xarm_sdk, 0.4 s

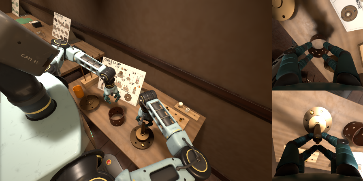R 411 -19 186, 0 0 -100, -49 87 0, 16, tips 18 -16 130, 19 16 132, -19 5 128, -19 -6 128. L 336 241 190, 0 0 -100, 96 -30 0, 27, tips 19 22 131, 19 -21 131, -19 -21 131, -19 21 131. Base. Camera 132 -285 857, 42 55 -72, 81 -59 2
right.set_servo_cartesian([410.6, -18.9, 186.0, -180.0, -0.1, -150.5])
right.set_gripper_position(119)
right.move_thumb(18.2, -16.1, 130.4)
right.move_index(18.6, 15.8, 131.5)
right.move_middle(-18.6, 5.4, 128.0)
right.move_ring(-18.6, -5.9, 128.1)
left.set_servo_cartesian([335.9, 241.1, 190.4, 179.9, 0.1, 72.8])
left.set_gripper_position(203)
left.move_thumb(18.6, 21.6, 131.0)
left.move_index(18.6, -21.3, 131.1)
left.move_middle(-18.6, -21.1, 131.0)
left.move_ring(-18.6, 21.0, 130.9)
base.move(0.0, 0.0, 0.0)

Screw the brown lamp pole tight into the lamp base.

right.set_servo_cartesian([414.6, -28.3, 186.3, -180.0, -0.1, -177.0])
right.set_gripper_position(5)
right.move_thumb(18.4, -4.5, 126.1)
right.move_index(17.6, -5.2, 121.6)
right.move_middle(-18.6, -6.1, 122.2)
right.move_ring(-18.6, 4.9, 123.0)
left.set_servo_cartesian([336.1, 240.9, 190.4, 180.0, 0.1, 72.8])
left.set_gripper_position(205)
left.move_index(18.6, -21.6, 131.2)
left.move_middle(-18.6, -21.2, 130.9)
left.move_ring(-18.6, 21.2, 130.8)
base.move(0.1, 0.0, 0.0)
